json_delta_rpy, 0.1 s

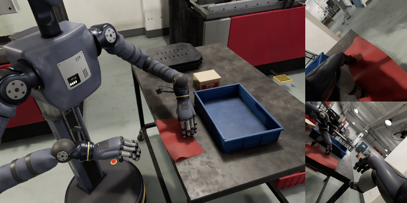R 437 -109 995, 44 38 -82, 58 57 58, 36, tips 15 21 125, 21 72 125, 4 72 125, -12 73 121, -27 75 109. L 477 216 866, 1 -1 -100, -66 75 -2, 96, tips 15 9 123, 21 -105 125, 4 -106 125, -12 -106 121, -28 -104 103. Camera 810 -461 1616, -46 64 -61, 84 54 -8

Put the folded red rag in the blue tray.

{"left": {"position": {"x": -1.5, "y": -0.4, "z": 8.4}, "rotation": {"roll": 0.2, "pitch": 0.1, "yaw": 0.0}, "thumb": {"thumb_x": -0.1, "thumb_y": 1.2, "thumb_z": -0.1}}}
